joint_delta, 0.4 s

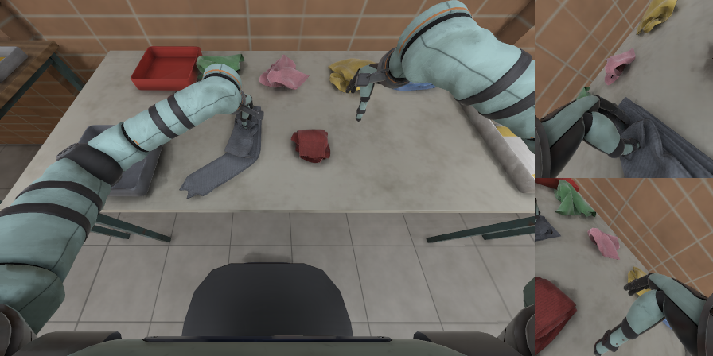R joints 73 68 -43 114 89 -101 89, 569 -220 131, 0 0 -100, 100 0 0, 81, tips 13 -10 103, 18 89 104, 3 90 105. L joints 71 37 -49 96 67 -97 83, 608 62 29, 0 0 -100, -98 17 0, 28, tips 12 -19 105, 18 -60 106, 3 -60 105. Torso joints 155. Base. Head 0 49. Camera 194 -1 446, 46 0 -89, 0 -100 0

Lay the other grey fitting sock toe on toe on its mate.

Rt500500500i500500500m500500500 L521495508476515497486503t500502500i500498500m500499500 B500500500
